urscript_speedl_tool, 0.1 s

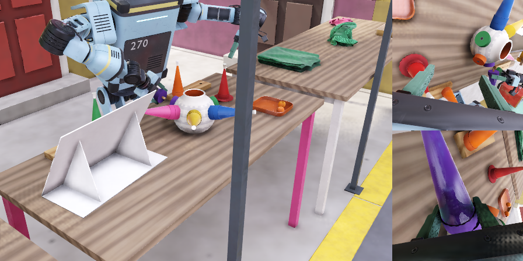R -153 675 1623, 46 69 56, 57 -71 41, 56. L 186 566 1790, -43 81 -40, -59 -59 -56, 84. Base. Camera 797, 0 46 89, 100 0 0

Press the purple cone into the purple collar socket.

speedl(in_tool([0.021, 0.010, 0.055, 0.16, 0.25, -0.35]), a=5) # right
rq_move(152) # right
speedl(in_tool([0.000, 0.000, 0.000, 0.00, 0.00, 0.00]), a=5) # left
rq_move(61) # left
set_base([0.000, 0.000, 0.00])
